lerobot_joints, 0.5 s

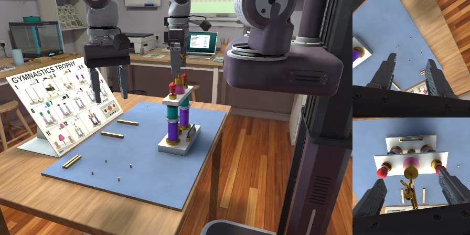R joints -36 10 30 113 0 27 29, 310 -7 285, 0 0 -100, -13 99 0, 94. L joints 18 15 31 106 0 28 -63, 381 293 275, 0 0 -100, 71 70 0, 53. Torso joints 807. Base. Camera 41 790 471, 30 -86 -40, -94 -33 0
{"right_j1.pos": -36.0, "right_j2.pos": 9.9, "right_j3.pos": 30.1, "right_j4.pos": 113.3, "right_j5.pos": -0.2, "right_j6.pos": 26.7, "right_j7.pos": 28.7, "right_grip.pos": 100, "left_j1.pos": 17.8, "left_j2.pos": 14.5, "left_j3.pos": 30.7, "left_j4.pos": 106.4, "left_j5.pos": -0.1, "left_j6.pos": 28.4, "left_j7.pos": -63.0, "left_grip.pos": 56, "t1.pos": 806.6, "forward.pos": 0.0, "left.pos": 0.0, "turn_left.pos": 0.0}

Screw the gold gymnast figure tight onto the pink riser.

{"right_j1.pos": -36.0, "right_j2.pos": 9.9, "right_j3.pos": 30.3, "right_j4.pos": 113.1, "right_j5.pos": -0.2, "right_j6.pos": 26.8, "right_j7.pos": 88.0, "right_grip.pos": 100, "left_j1.pos": 17.8, "left_j2.pos": 14.5, "left_j3.pos": 30.7, "left_j4.pos": 106.4, "left_j5.pos": -0.1, "left_j6.pos": 28.4, "left_j7.pos": -63.0, "left_grip.pos": 56, "t1.pos": 806.6, "forward.pos": 0.0, "left.pos": -0.1, "turn_left.pos": 0.0}
